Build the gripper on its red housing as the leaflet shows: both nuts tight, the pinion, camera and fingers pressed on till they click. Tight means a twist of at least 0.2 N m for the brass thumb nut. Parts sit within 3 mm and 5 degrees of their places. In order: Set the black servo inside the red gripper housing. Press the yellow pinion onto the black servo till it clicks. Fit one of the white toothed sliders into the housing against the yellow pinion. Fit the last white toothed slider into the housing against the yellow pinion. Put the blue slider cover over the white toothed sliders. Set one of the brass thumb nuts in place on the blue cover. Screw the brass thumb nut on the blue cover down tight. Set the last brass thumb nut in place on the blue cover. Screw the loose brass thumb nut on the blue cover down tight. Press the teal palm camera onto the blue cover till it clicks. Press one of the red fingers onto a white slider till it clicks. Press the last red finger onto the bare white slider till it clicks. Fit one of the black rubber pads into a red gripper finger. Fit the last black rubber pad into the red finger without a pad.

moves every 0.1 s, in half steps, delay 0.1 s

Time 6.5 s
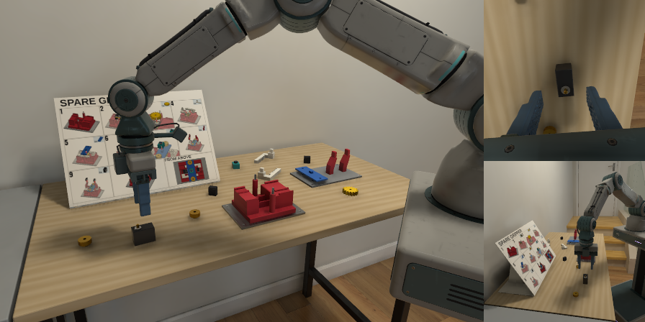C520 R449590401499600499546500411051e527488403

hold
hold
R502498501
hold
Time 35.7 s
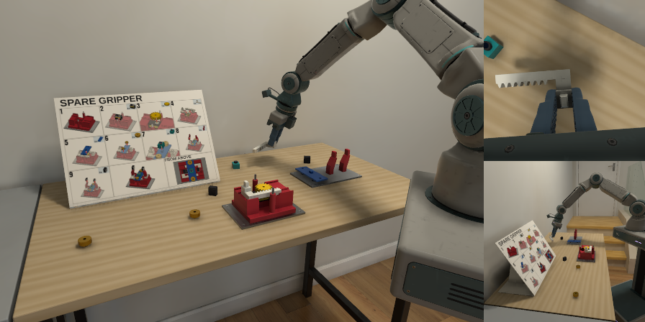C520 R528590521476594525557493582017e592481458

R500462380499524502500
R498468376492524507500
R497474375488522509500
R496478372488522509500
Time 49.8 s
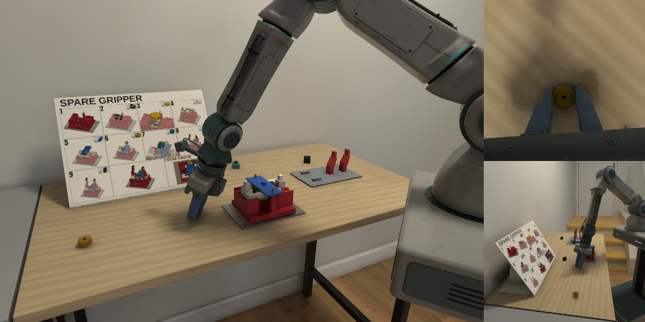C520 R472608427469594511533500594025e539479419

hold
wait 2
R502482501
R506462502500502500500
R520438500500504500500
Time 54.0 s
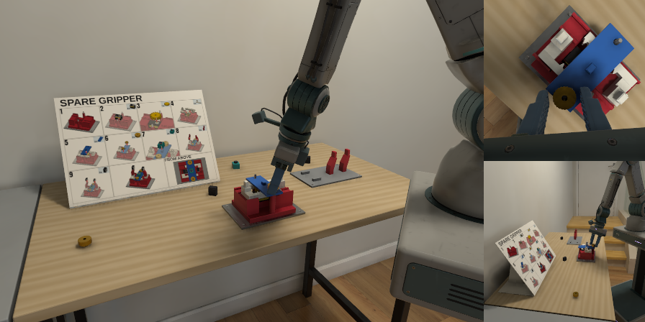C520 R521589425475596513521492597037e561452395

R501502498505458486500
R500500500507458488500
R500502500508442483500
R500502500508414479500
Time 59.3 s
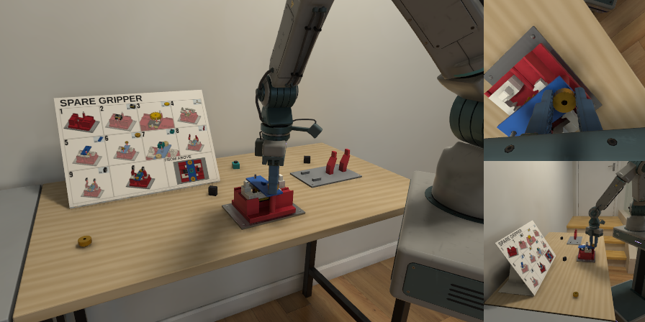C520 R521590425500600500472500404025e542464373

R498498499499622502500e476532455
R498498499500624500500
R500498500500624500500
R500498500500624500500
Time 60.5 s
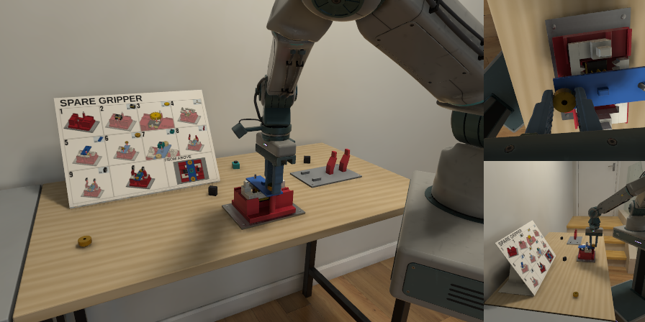C520 R521591425500600500471500596024e530485351

R501498498499624502500
R501498498497624500500e488534483
R501498498498616499512
R501498498498576499500
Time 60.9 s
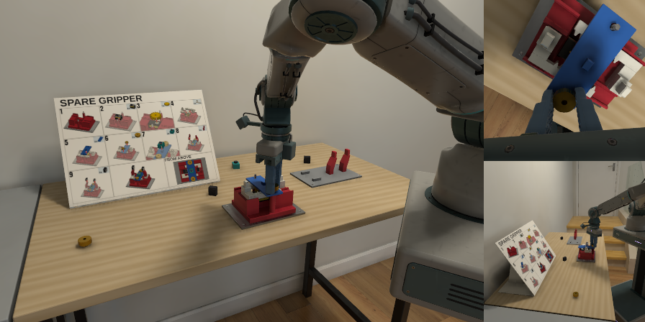C520 R521591426500600500554500584027e528492347

R501500498500532500500
hold
R500500500500492500500
R500500500500452500500
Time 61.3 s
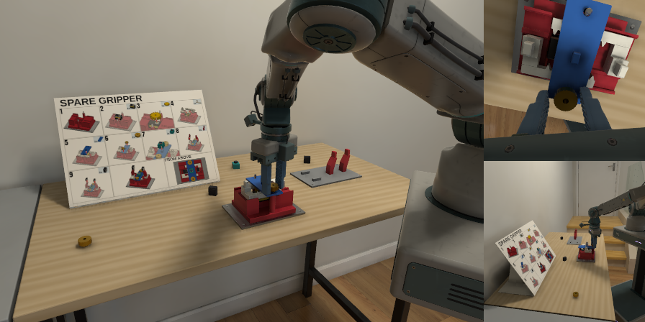C520 R521590425500600500572500569036e527495345

R502500501500408500500e506478512
R502500501500382500500
R500500500500376500500
R500498500500376500500e511468518
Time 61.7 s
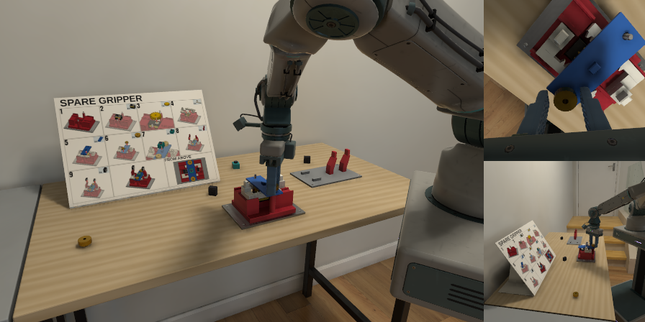C520 R521590425500600500518500598036e528491348

R502498501503376500500
R500500500503376500500
R500500500501376498500
R500500500500376500500e514466528
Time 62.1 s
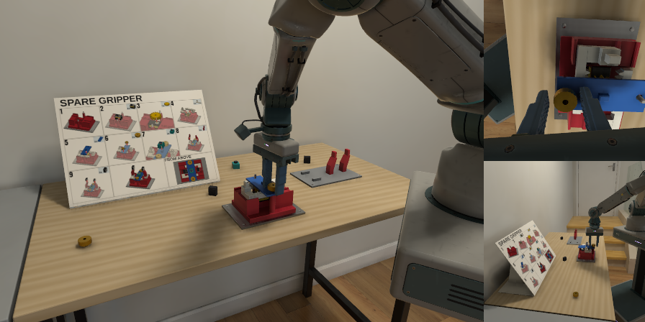C520 R521590425500600500445500584036e531484352

R500500500500376500500
R500500500500376500500
R499498502500378500500
R502498501502378501500
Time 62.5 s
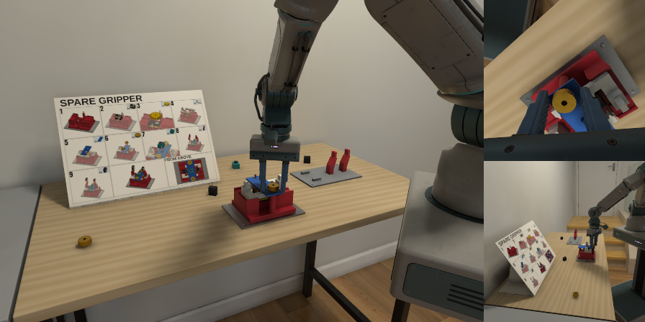C520 R521591425500600500400500502036e534477358

R502500501502376501500e519466534
R500500500501376498500
R500500500501376498500
R500500500500376500500
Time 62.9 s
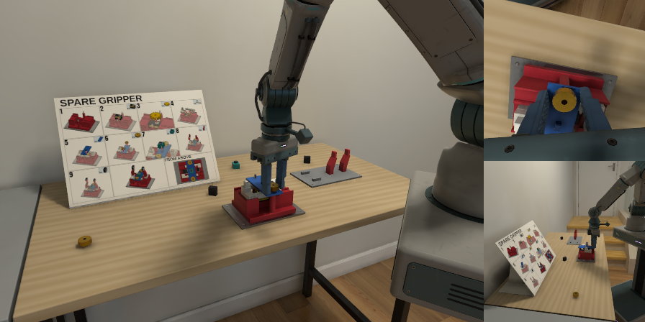C520 R521590425500600500433500426036e538470365

R502498501500378500500
R499498502500378500500
R498500499500376500500
R500500500500376500500
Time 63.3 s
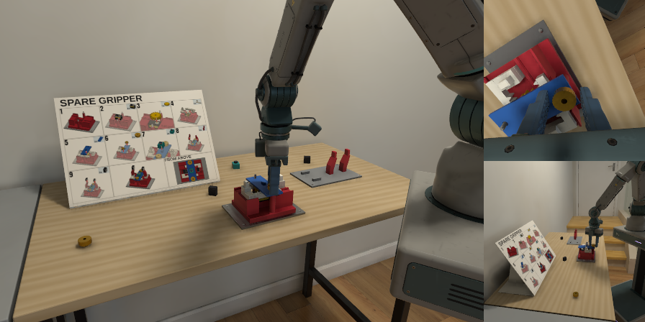C520 R521590425500600500501500400036e543463374

R502500501500378500500
R502500501500378500500
R502500501500378500500
R500500500500376500500
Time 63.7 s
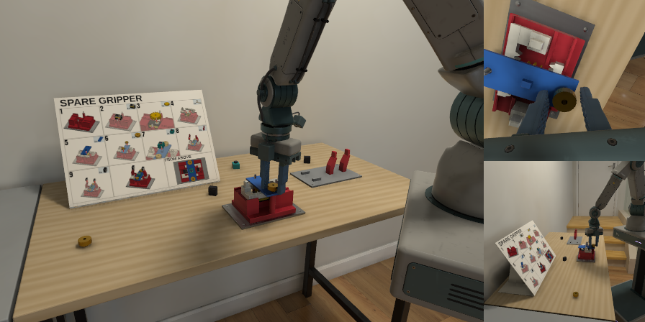C520 R521590425500600500583500445036e548459384

R500500500500384500500
R499500502500424500500
hold
R500500500500496500500
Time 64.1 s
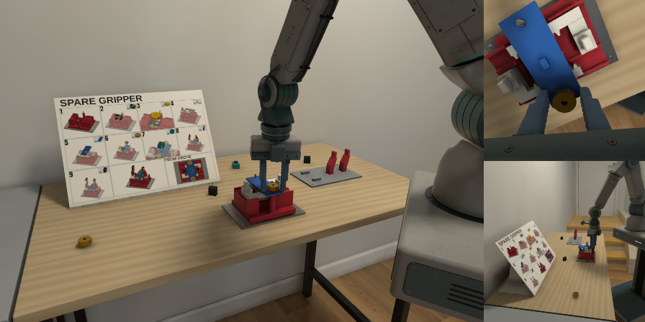C520 R521590426500600500600500507036e552457391

hold
hold
R501498498
R500498497500500500463
hold
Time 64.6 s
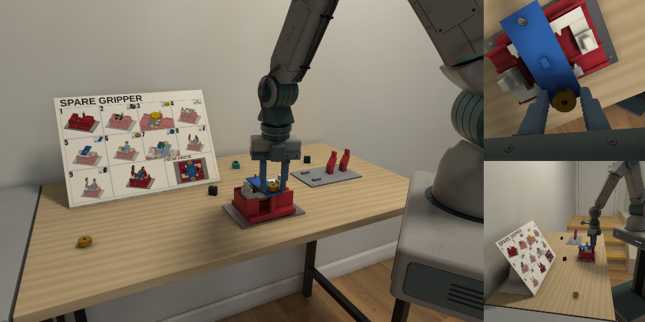C520 R521590425500600500600500507036e552457391

R500500500
hold
R500500500500508500500
R500500500500548500500
R500500500500592500500e480510463
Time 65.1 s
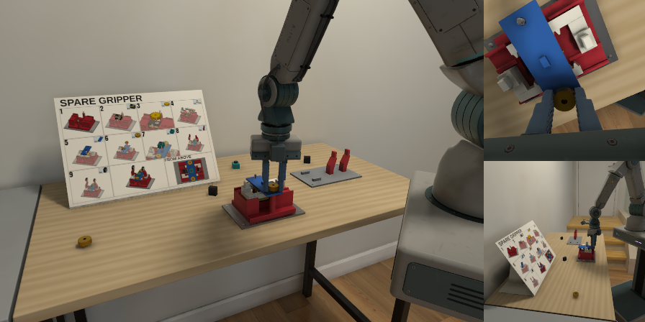C520 R521590425500600500600500506024e552457391

R500500500500618500500
R500500500500622500500
R500500500500622500500
R500500500499624502500
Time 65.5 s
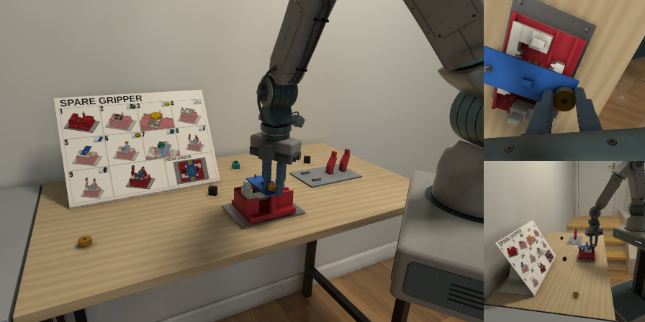C520 R521590425500600500579500438024e548459383

R500500500499624502500
R500500500499624502500
R500500500500622500500
R500500500500622500500e474532451
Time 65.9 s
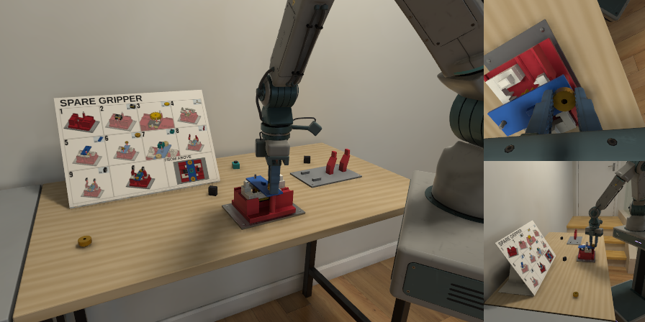C520 R521590425500600500494500400024e543463375

R500500500500622500500
R500500500500624500500
R500500500499624502500
R500500500499624502500e478536459
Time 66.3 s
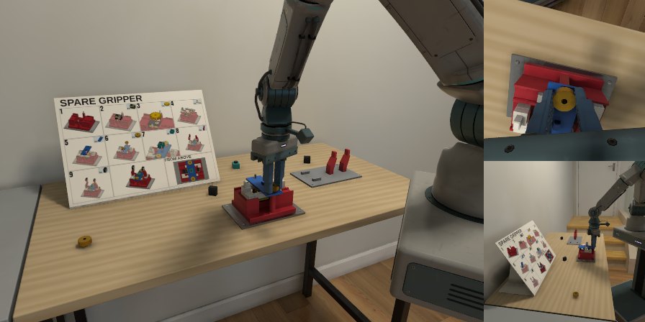C520 R521590425500600500427500431024e538469366

R500500500499624502500
R500500500500624500500
R498500499499622502500
R498500499499622502500e482538467
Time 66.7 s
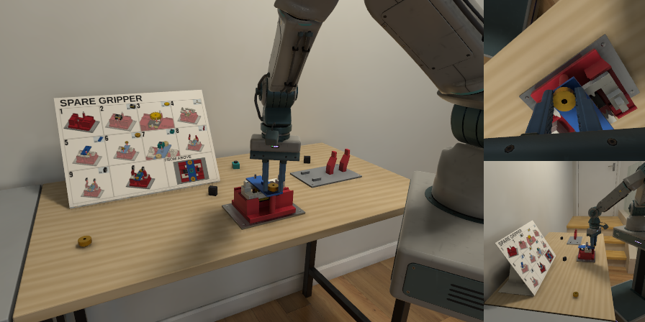C520 R521590425500600500402500521024e534477358

R498500499499624502500
R498500499500624500500
R498500499499624502500e486536475
R498500499499622502500
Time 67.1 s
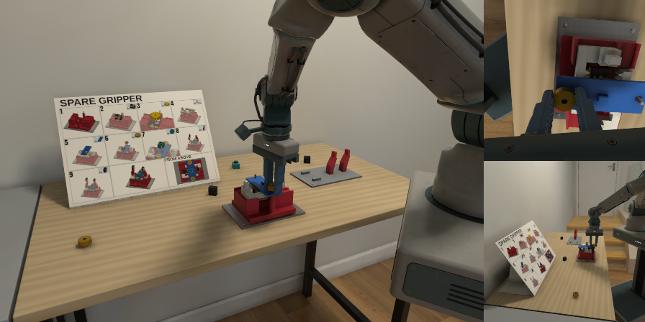C520 R521590426500600501452500588024e531484352

R498500499499624502500e487536478
R498500499499624502500
R498500499499624502500e489534482
R498498499499616502513
